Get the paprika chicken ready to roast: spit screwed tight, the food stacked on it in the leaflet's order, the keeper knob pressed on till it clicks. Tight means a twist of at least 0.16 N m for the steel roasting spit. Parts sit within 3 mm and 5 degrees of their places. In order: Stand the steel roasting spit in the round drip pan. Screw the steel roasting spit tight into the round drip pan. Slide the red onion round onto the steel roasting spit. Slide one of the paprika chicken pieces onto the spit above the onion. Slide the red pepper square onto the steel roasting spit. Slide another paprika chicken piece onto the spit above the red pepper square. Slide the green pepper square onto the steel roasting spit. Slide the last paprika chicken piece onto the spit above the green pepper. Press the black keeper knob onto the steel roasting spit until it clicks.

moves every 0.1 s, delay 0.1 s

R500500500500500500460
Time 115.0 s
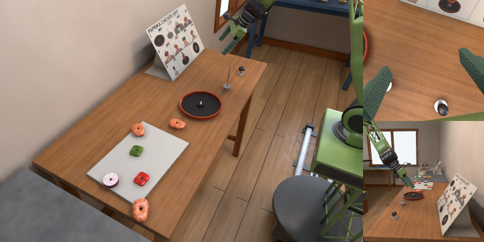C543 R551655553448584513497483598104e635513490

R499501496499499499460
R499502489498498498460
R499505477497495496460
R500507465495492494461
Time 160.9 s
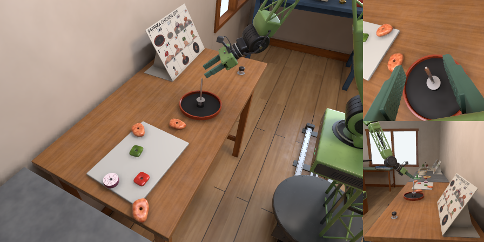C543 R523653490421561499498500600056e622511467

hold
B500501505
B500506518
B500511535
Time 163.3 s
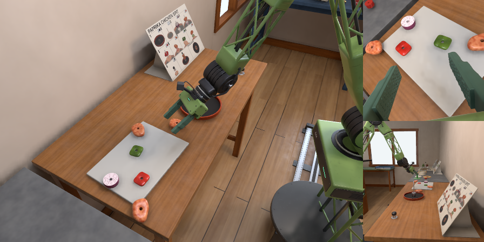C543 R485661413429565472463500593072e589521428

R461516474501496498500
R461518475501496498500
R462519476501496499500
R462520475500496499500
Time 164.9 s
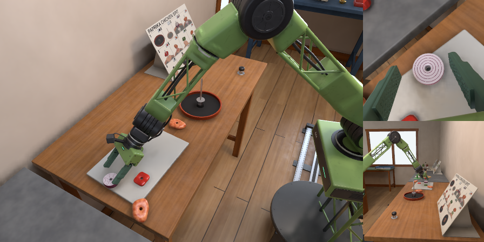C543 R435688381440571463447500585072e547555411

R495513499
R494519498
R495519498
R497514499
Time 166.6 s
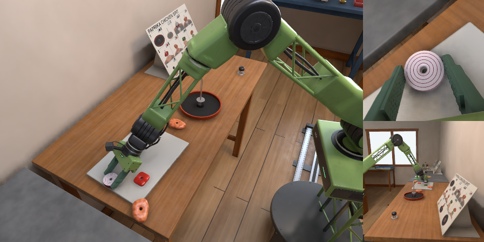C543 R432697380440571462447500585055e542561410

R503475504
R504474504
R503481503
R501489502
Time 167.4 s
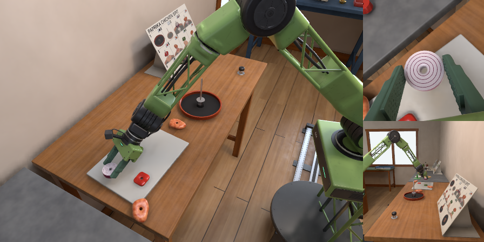C543 R434685382440571462447500585055e549553412

R504498506500501500500
R510496513500503500500
R519492524500504500500
R526490533500505500500
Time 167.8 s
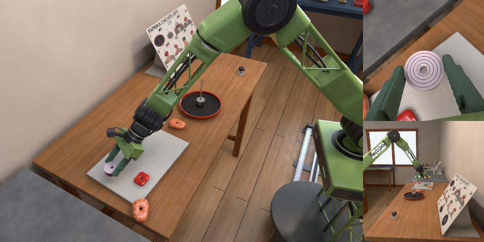C543 R436684385439571464448500586055e550552413

R530488538500506500500
R532487539500506500500
R532488541500506500500
R532488541500507499500
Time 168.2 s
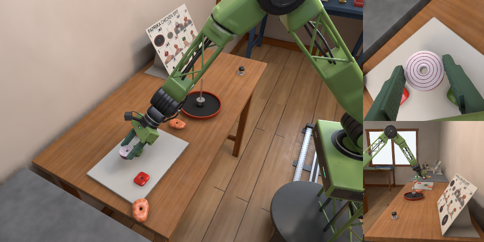C543 R449678401436570469456500590055e560542421

R532487540500507499500
R533487540501507500500
R532488541501506500500
R532488540500506499500
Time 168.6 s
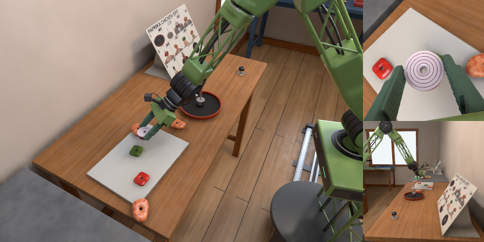C543 R463673419433570476466500594055e571533430

R532488541500507499500
R532487541500507500500
R532487541500507500500
R532488540500506500500
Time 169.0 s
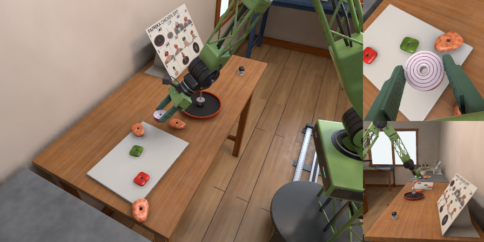C543 R478667437431570483475500597055e583525438

R532487540501506500500
R532488541501507499500
R532487541500507499500
R532488541500507500500
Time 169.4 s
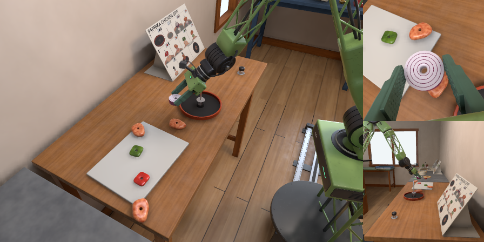C543 R492661456430571490485499599055e596519445

R532489539500506500500
R530490537500505500500
R528494535501504499500
R526496533
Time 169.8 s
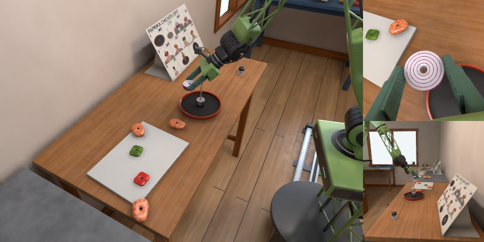C543 R507656473429570496494500600055e608514452

R524498530500501500500
R521501526
R515501518
R509500511
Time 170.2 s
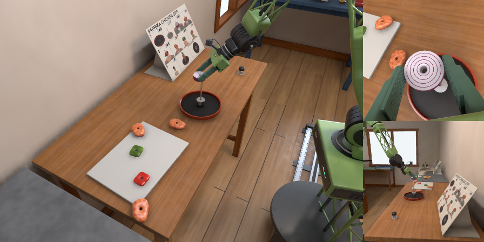C543 R517656486429570498496500600055e615512458

R504500505
hold
hold
hold
R500505500
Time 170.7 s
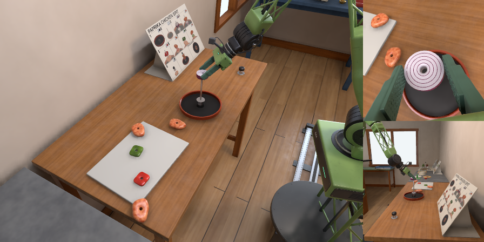C543 R520656489429571498496499600055e616512459

R499511501501500500500
R499517501
R500523500
R500531500
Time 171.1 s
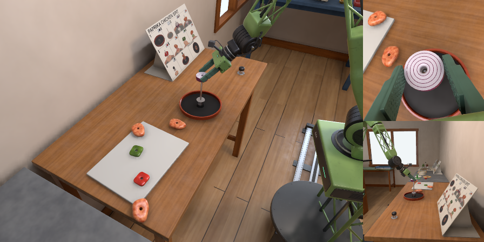C543 R520660490429571498496499600055e612514461

R500538500
R500540500
R501539500
R500535500
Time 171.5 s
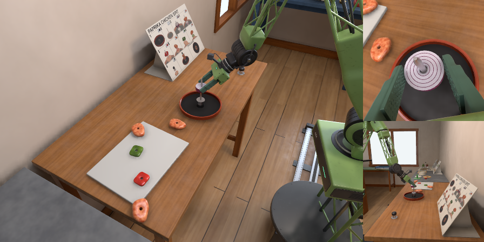C543 R520676489429571498496499600055e599523470

R500528500
R501517500
R501508500500500500515
R500502500500500500513
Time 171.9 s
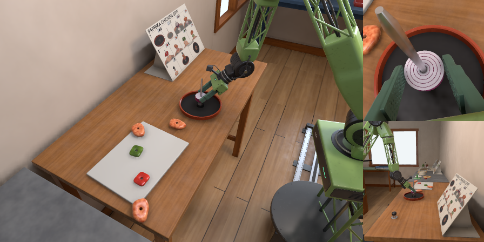C543 R520688490429571498496499600055e588531476

hold
hold
hold
hold
R501494500
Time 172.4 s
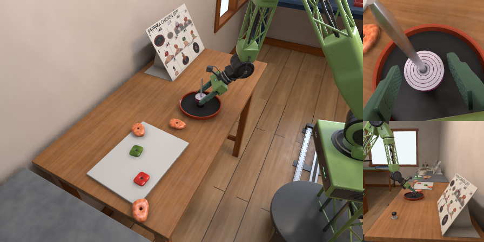C543 R520689490429571498496499600068e588532476

R503486500
R506475500
R506467500
R502465497500500499500
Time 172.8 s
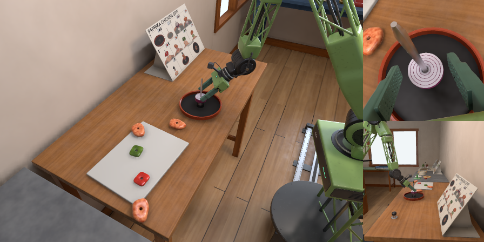C543 R521683490429571498496499600068e594527474

R495468493500499499527
R486474488500497498500
R478481484500495498500
R468489479500494498500
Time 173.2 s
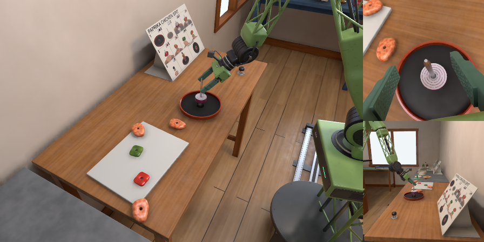C543 R519669487431572497494499600084e605518464

R461495475500494497500
R458499473500493496500
R458501473500493497500
R459504475500493497500
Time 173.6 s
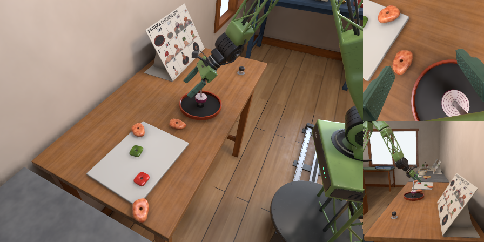C543 R503666476435575490484499599095e599519457

R460506474500493497500
R460509475500493497500
R461512475501493497500
R461515476501494498500
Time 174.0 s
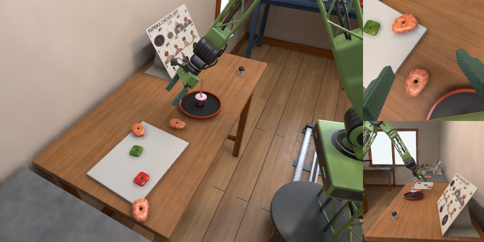C543 R485668465440579484474500597095e587525453

R462517476500494498500
R463520476500494497500
R463523477501494497500
R465524478501494498500
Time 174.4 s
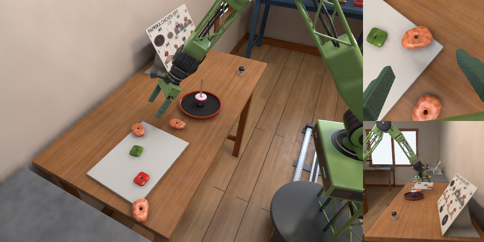C543 R467676454446581479465500594095e572535449

R469523481501495499500
R477518486501496499500
R486511491
R494504496500499500500
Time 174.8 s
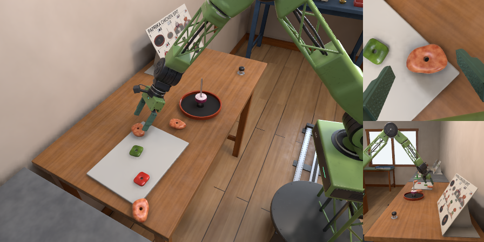C543 R454686445450584476457500590095e559545446

hold
hold
hold
R498507500
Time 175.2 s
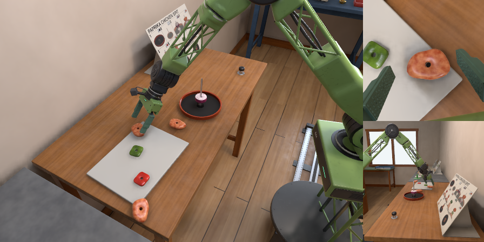C543 R452687445451584476456500590095e557546445

R495514500
R494519499
R496519499
R498514499
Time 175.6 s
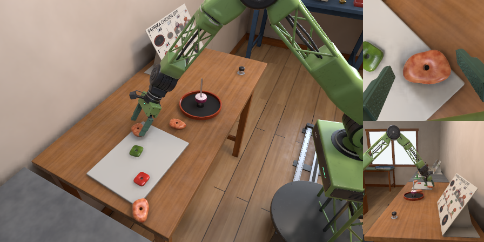C543 R451693444451584476456500590095e554550446

R499508500
hold
hold
hold
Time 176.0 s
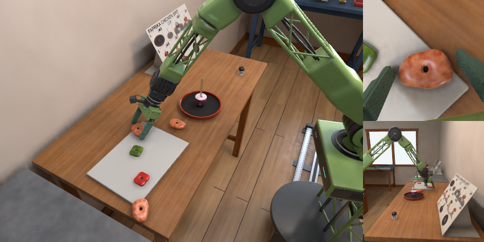C543 R450697444450584476456500590095e551553446

R500500500500500501478
hold
hold
hold
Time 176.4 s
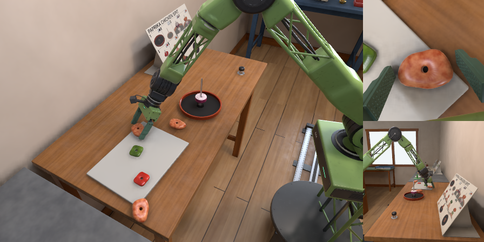C543 R450697444450583476457500590088e551553446

hold
hold
R501497500
R502492501500500500496
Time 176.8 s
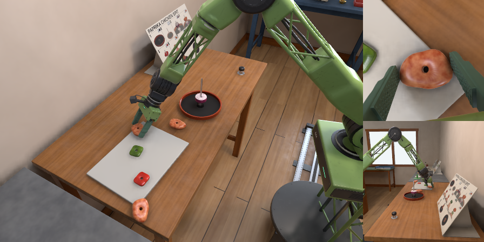C543 R450697444450583476456500590075e551553446

R503483502
R504475503
R504475502
R503481502
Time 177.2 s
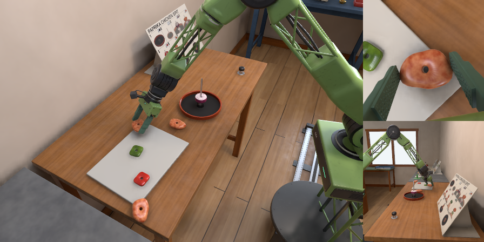C543 R451690445450583476456500590075e556548446

R502490501
R501496501
R500499500
hold
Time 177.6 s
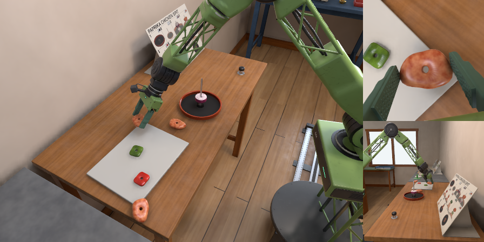C543 R452684446450583476456500590074e559545446

hold
R505497503500501500500
R512493508500502500500
R522486514500503500500
R530483520500505499500
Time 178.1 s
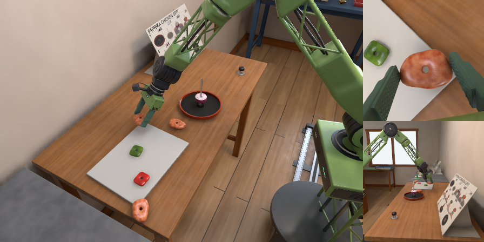C543 R455683447449583477458500591074e561543446

R535480524500506499500
R538479524500506499500
R539479524500506500500
R539478524500507500500
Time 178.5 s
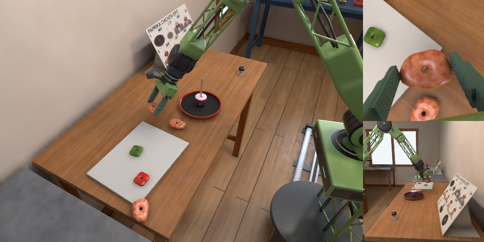C543 R470674457448583481466500594074e574533450

R538478525500507499500
R538479525500506499500
R538479525500506499500
R538480525500506499500
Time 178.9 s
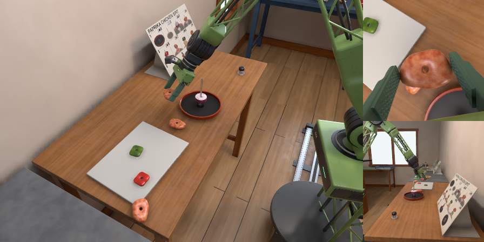C543 R487665468446583486475500597074e591523452

R538482524500505500500
R536486523500505500500
R534490522500504499500
R532493520
